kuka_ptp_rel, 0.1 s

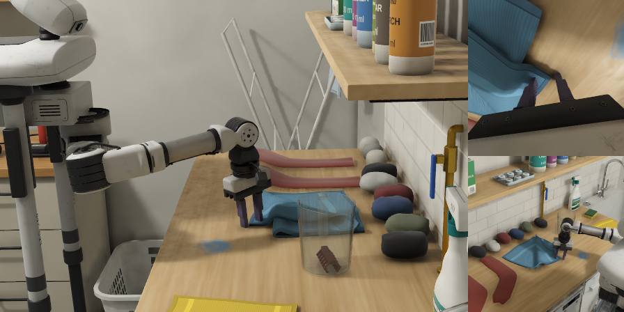R joints 80 97 -82 110 -79 89 -99, 677 -170 15, 8 7 -99, -75 -65 -10, 35. Torso joints 568. Camera 747 -1779 628, -6 96 -27, 100 6 -4

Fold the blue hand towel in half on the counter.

PTP_REL {A1 -0.45, A2 0.04, A3 -0.01, A4 -0.22, A5 -0.02, A6 -0.05, A7 0.23}
GRIP(2.2)
